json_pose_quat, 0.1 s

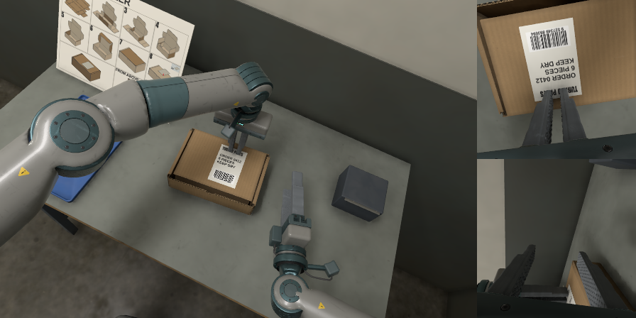R 620 -313 143, 99 5 -15, -15 -1 -99, 68. L 722 -156 87, 4 0 -100, 12 99 0, 13. Camera 266 -156 806, 51 -2 -86, 20 -97 14
{"right": {"position": [0.620, -0.313, 0.143], "rotation": [0.473, -0.550, 0.521, -0.450], "gripper": 0.068}, "left": {"position": [0.722, -0.156, 0.087], "rotation": [0.018, 0.058, 0.998, -0.001], "gripper": 0.013}}

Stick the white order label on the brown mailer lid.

{"right": {"position": [0.610, -0.357, 0.156], "rotation": [0.479, -0.557, 0.514, -0.443], "gripper": 0.076}, "left": {"position": [0.723, -0.157, 0.084], "rotation": [0.021, 0.058, 0.998, -0.002], "gripper": 0.012}}
